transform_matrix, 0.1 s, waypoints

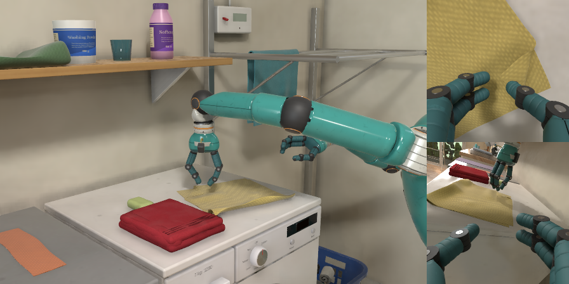R 497 170 935, 23 96 -17, 93 -16 33, 45, tips 0 -32 145, 12 30 146, -12 30 146. L 575 496 899, 0 -1 -100, 80 60 -1, 20, tips 0 19 145, 12 -18 147, -12 -18 147. Camera -362 1394 1317, 69 -69 -23, -71 -71 0
right matrix: -0.287 0.930 0.229 0.497 0.238 -0.163 0.958 0.170 0.928 0.330 -0.175 0.935; gripper: 0.045; thumb: 0.000 -0.032 0.145; index: 0.012 0.030 0.146; middle: -0.012 0.030 0.146
left matrix: -0.597 0.802 0.001 0.575 0.802 0.597 -0.010 0.496 -0.008 -0.005 -1.000 0.899; gripper: 0.020; thumb: 0.000 0.019 0.145; index: 0.012 -0.018 0.147; middle: -0.012 -0.018 0.147

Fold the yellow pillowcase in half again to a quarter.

right matrix: -0.284 0.930 0.235 0.497 0.242 -0.168 0.956 0.170 0.928 0.328 -0.177 0.936; index: 0.012 0.031 0.146; middle: -0.012 0.031 0.146
left matrix: -0.604 0.797 0.002 0.577 0.797 0.604 -0.009 0.497 -0.009 -0.004 -1.000 0.881; thumb: 0.000 0.019 0.146
